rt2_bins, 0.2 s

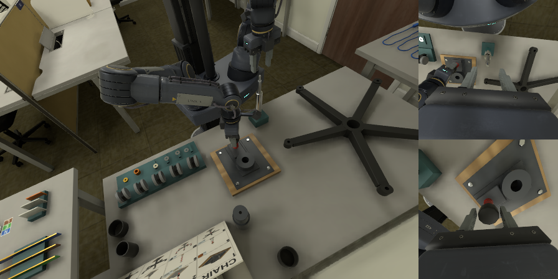R 359 -168 788, 0 0 -100, 74 -67 0, 54. L 295 31 987, 0 0 -100, 20 98 0, 50. Base. Camera 737 -421 1426, -56 22 -80, 57 80 -18

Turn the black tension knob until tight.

0 128 128 127 130 127 127 137 128 128 128 128 128 128 139 128 128 128
